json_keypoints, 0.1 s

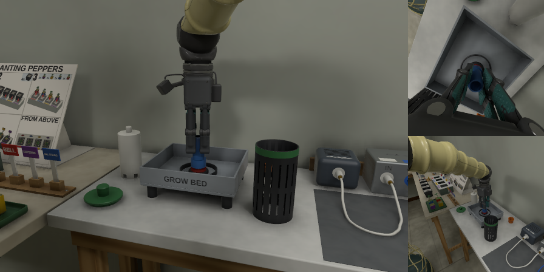R 835 75 906, 0 0 -100, 77 64 0, 23. Camera 353 -342 1099, 74 62 -27, 64 -77 0
{"arm": {"points": [835.4, 74.7, 1025.6, 818.5, 61.4, 905.6, 851.7, 88.8, 905.7]}}

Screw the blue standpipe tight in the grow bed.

{"arm": {"points": [834.8, 75.0, 1024.4, 819.4, 72.0, 904.4, 850.2, 79.2, 904.4]}}
